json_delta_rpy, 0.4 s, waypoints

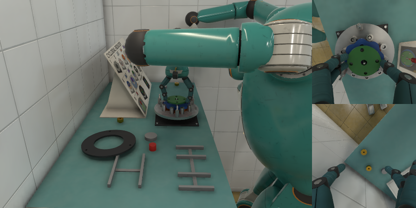R 473 -386 123, 0 0 -100, 31 95 0, 118, tips 0 -54 145, 12 105 127, -12 58 146. L 394 -24 84, -1 -1 -100, 97 26 -2, 72, tips 0 46 146, 12 -43 147, -12 -44 147. Base. Camera 41 829 452, 43 -81 -39, -89 -46 0

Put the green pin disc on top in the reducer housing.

{"right": {"position": {"x": 0.0, "y": 0.0, "z": -0.1}, "thumb": {"thumb_x": 0.0, "thumb_y": 0.7, "thumb_z": 0.0}, "index": {"index_x": 0.0, "index_y": 0.4, "index_z": -0.4}, "middle": {"middle_x": 0.0, "middle_y": -0.4, "middle_z": 0.0}}, "left": {"position": {"x": -0.2, "y": 0.8, "z": -4.1}, "grip": 0.46, "thumb": {"thumb_x": 0.0, "thumb_y": -14.2, "thumb_z": -1.0}, "index": {"index_x": 0.0, "index_y": 16.1, "index_z": -1.8}, "middle": {"middle_x": 0.0, "middle_y": 7.3, "middle_z": -0.3}}, "base": {"forward": -0.1, "left": 0.2, "turn_left": 0.0}}
